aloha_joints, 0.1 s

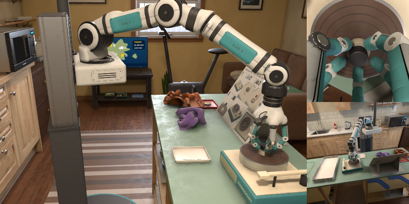R joints 44 68 54 -1 59 -110, 561 -507 124, 0 0 -100, 39 92 0, 39, tips 0 -27 146, 26 -9 146, 16 22 147, -16 22 147, -26 -8 147. Torso joints 788. Base. Camera -49 -1200 573, 27 90 -33, 96 -28 1
[0.764, 1.179, 0.939, -0.018, 1.022, -1.921, 0.25, 0.000, -0.027, 0.146, 0.026, -0.009, 0.146, 0.016, 0.022, 0.147, -0.016, 0.022, 0.147, -0.026, -0.008, 0.147, 0.788, 0.000, 0.000, 0.000]

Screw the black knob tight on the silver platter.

[0.764, 1.176, 0.943, -0.019, 1.021, -2.365, 0.24, 0.000, -0.027, 0.146, 0.026, -0.009, 0.146, 0.017, 0.022, 0.146, -0.016, 0.022, 0.147, -0.027, -0.009, 0.146, 0.788, 0.000, 0.000, 0.000]
